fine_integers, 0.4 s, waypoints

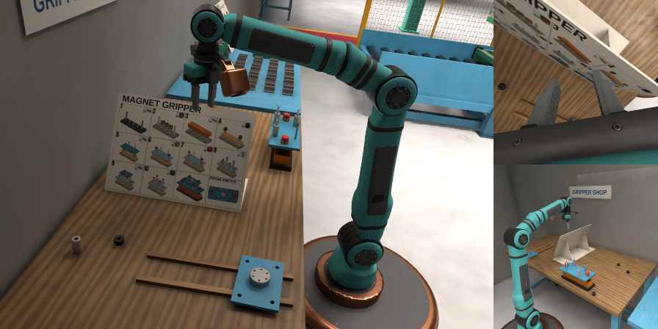R 660 15 291, 0 -1 -100, -79 -61 1, 42. Base. Camera 623 1075 745, -9 -85 -52, -99 4 11
65953,1483,29108,28136,-13786,44,4242,0,0,0

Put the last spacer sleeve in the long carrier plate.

75927,13912,23131,28135,-13946,85,4242,-3,19,1
